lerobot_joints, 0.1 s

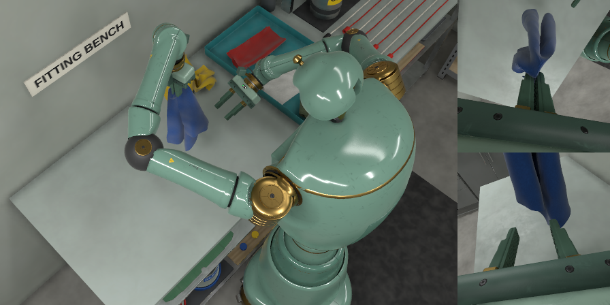R joints 58 44 -79 103 116 -28 -47, 485 -26 982, 17 89 -42, 98 -19 0, 47. L joints 108 29 -81 89 149 -132 31, 520 130 1214, 0 0 -100, -99 -17 0, 3. Torso joints 398. Base. Camera -156 644 2330, 33 -36 -87, -73 -68 1
{"right_j1.pos": 58.2, "right_j2.pos": 44.3, "right_j3.pos": -79.4, "right_j4.pos": 103.4, "right_j5.pos": 115.6, "right_j6.pos": -28.3, "right_j7.pos": -47.4, "right_grip.pos": 42, "left_j1.pos": 108.0, "left_j2.pos": 28.5, "left_j3.pos": -80.6, "left_j4.pos": 89.4, "left_j5.pos": 149.4, "left_j6.pos": -132.5, "left_j7.pos": 31.5, "left_grip.pos": 3, "t1.pos": 398.2, "forward.pos": 0.0, "left.pos": 0.0, "turn_left.pos": 0.0}

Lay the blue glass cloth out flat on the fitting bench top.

{"right_j1.pos": 57.1, "right_j2.pos": 43.3, "right_j3.pos": -77.3, "right_j4.pos": 101.0, "right_j5.pos": 119.7, "right_j6.pos": -32.2, "right_j7.pos": -50.8, "right_grip.pos": 42, "left_j1.pos": 106.6, "left_j2.pos": 28.7, "left_j3.pos": -78.7, "left_j4.pos": 90.2, "left_j5.pos": 149.7, "left_j6.pos": -134.7, "left_j7.pos": 24.1, "left_grip.pos": 4, "t1.pos": 398.2, "forward.pos": 0.0, "left.pos": 0.1, "turn_left.pos": 0.0}
